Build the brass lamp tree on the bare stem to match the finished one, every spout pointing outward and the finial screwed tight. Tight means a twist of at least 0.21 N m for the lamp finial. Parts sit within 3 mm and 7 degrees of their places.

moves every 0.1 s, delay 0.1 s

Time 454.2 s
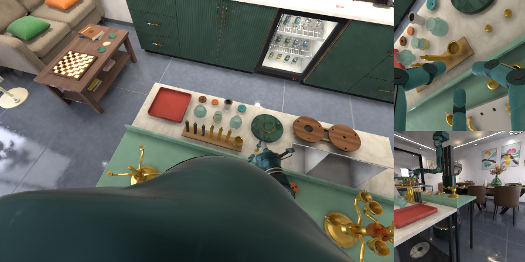C562 R570682317503580560507560420040t500471652i524514652m476514652e506645249

R519535482483504504500
R514533486484503504500
R510529491485502503500
R506525495488501502500
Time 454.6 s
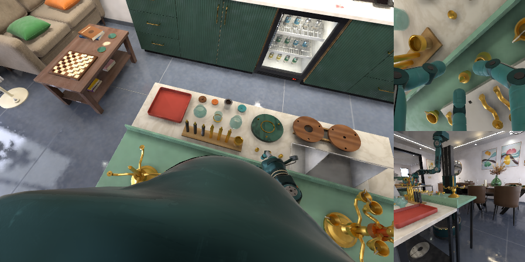C562 R577696309501592540498540408041t500471652i525514652m475515652e513644251

R503521498491500501500
R502517499494499501500
R501514499
R501512499499500500500
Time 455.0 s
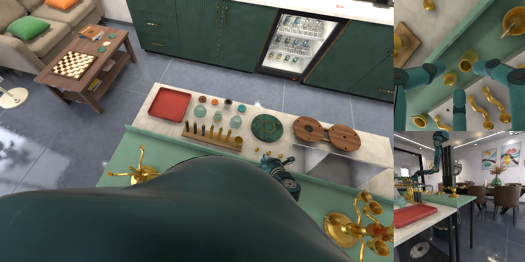C562 R579706307498596527497527404041t500471652i525514652m475515652e518643253

R500508499
R500503500
hold
hold
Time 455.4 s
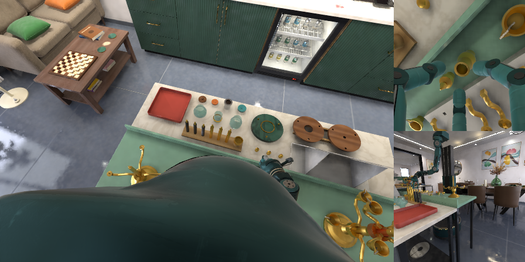C562 R580709307498596526497526404041t500471652i525514652m475515652e519643254

R500503501
R501506501
R501509502
R501510502
R500512502
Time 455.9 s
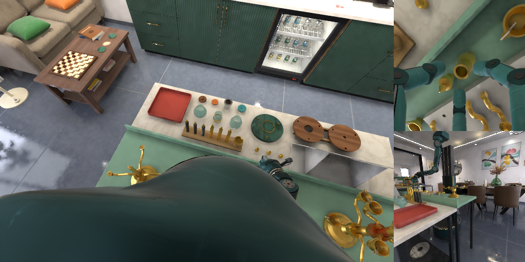C562 R580711307498596526497526404041t500471652i525514652m475515652e520643254

R500513501
R499512500
R499510500
R500508500
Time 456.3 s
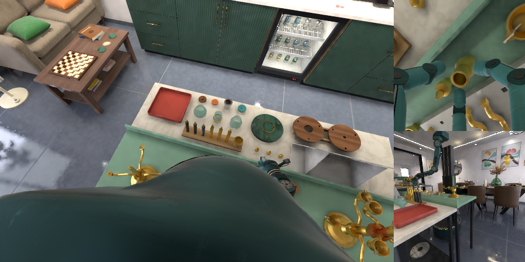C562 R580717307498596526497526404041t500471652i525514652m475515652e522643255

R500506501
hold
hold
hold
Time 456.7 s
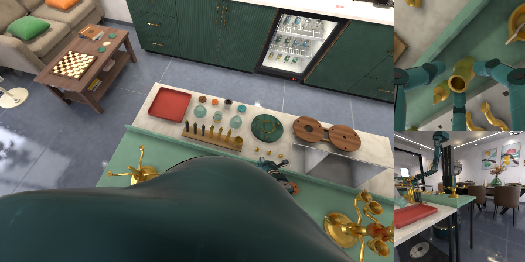C562 R580719308498596526497526404041t500471652i525514652m475515652e523642255

Rt500502500i498499500m502499500
Rt500504500i496498500m504498500
hold
Rt500504500i496498500m504498500
Rt500504500i496498500m504498500
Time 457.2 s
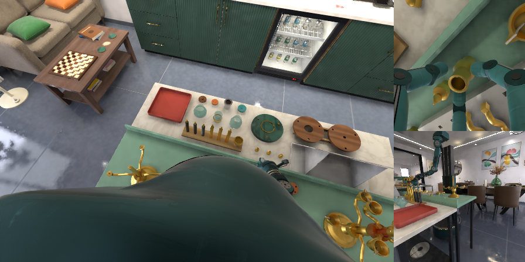C562 R580719308498596526497526404033t500475652i521512652m479512652e523642255

Rt500504500i496498500m504498500
Rt500504500i496498500m504498500
Rt500504500i496498500m504498500
Rt500504500i496498500m499500500
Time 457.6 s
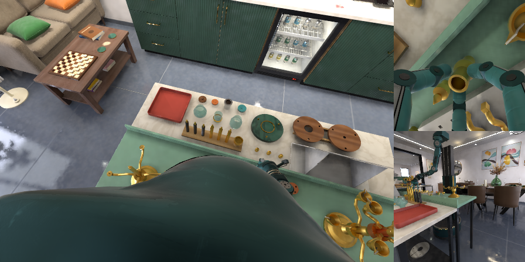C562 R580719308498596526497526404024t500480652i517510652m482510652e523642255

Rt500504500i499500500
Rt500502499i495497498m506497498
Rt500507496i489494494m514492494
Rt500510494i484491491m518490491
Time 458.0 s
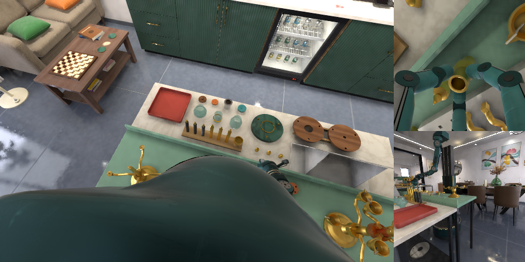C562 R580719308498596526497526404021t500482652i516509653m482510652e523642255

Rt500510495i485492492
hold
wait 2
Ri486493492
hold
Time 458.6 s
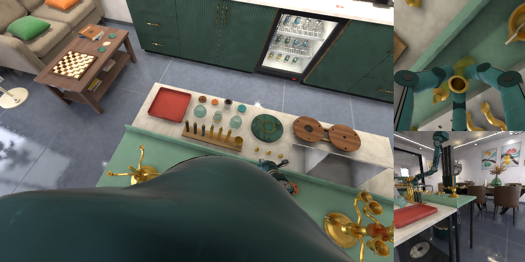C562 R580719308498597526497526403019t500483651i515509652m483510652e523642255

hold
R500498500
R500495500
R500492500i486493492
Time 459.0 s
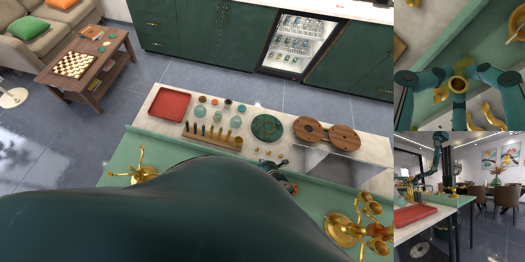C562 R580719308498597526497526404019t500483651i515509652m483510652e523642255

R500491500i486493492
R499490500i485493492
R499488500i484493492m518490491
R500487500t500511495i482492490m520489489
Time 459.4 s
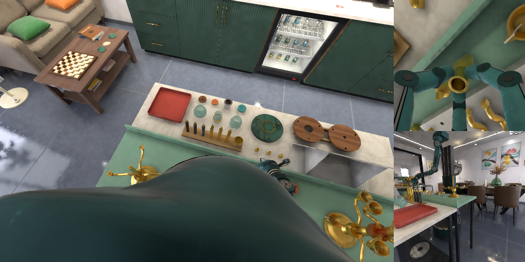C562 R580716308498596526497526404019t500483651i515509652m483510652e521643255

R501488500t500513494i480491489m522488487
R501490500t500514493i479490488m523487486
R500492500i479490488m523487486
Ri479490488m523487486
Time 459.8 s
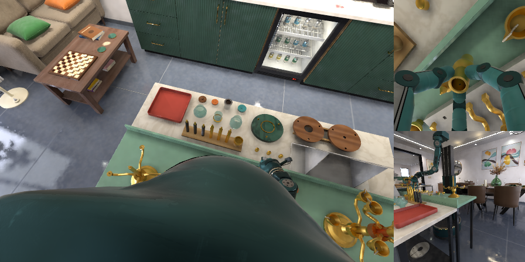C562 R580711308498596526497526404018t500484651i515509652m483510652e520643254

Rt500513494i479491488m523487486
Ri479491488m523487486
Ri479491488m523487486
R500498499i479491488m523487486
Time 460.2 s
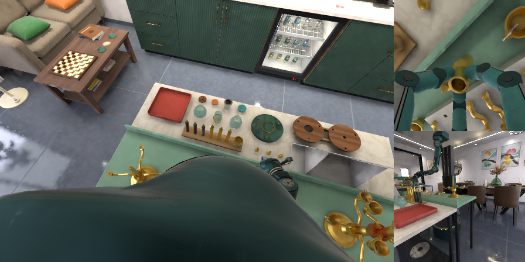C562 R580710308498596526497526404018t500484651i515508652m483510652e520643254

R500494499i479491488m523487486
R500489499i479491488m523487486
R499484500499498499500i479491488m523487486
R497481501498496498500i479491488m523487486
